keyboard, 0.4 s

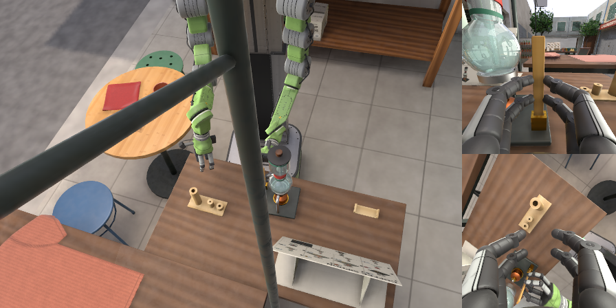R -279 1290 817, -11 98 -19, -32 14 94, 40, tips 18 -28 147, 18 28 147, -18 28 146, -18 -28 146. L -49 1431 816, -27 0 -96, -96 3 27, 12, tips 19 13 146, 18 -15 146, -18 -14 146, -18 14 146. Base. Camera 2273, -11 83 55, 99 13 0

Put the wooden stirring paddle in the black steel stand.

R> x1 L> f8 x12 thumb 0 4 2 index 0 -6 3 middle 0 -5 2 ring 0 5 3
